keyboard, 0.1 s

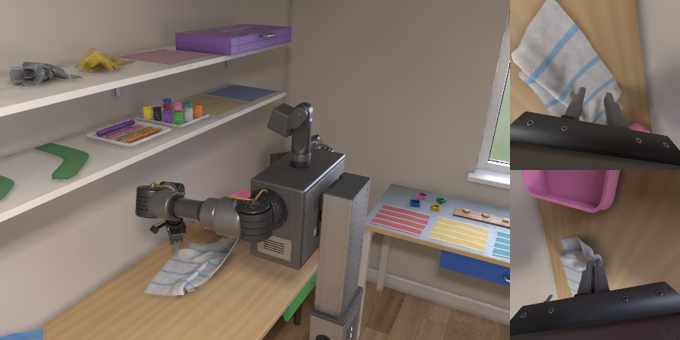R -32 1021 1820, -53 85 4, 85 53 -7, 2. L -316 1020 1638, -10 96 25, -36 -27 89, 35. Base. Camera 1152, 1 38 92, 100 -2 0

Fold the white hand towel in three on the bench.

R> x2 L> a1 f2 w4 i1 q3 l1 x5
